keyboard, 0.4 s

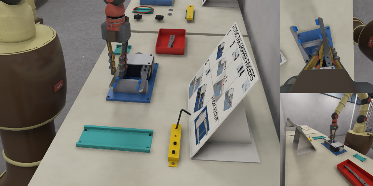R -87 607 1213, 0 100 0, -95 0 31, 21. Base. Camera 691, -1 50 86, 100 1 0

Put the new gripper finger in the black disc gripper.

> a1 f2 w1 q1 x6
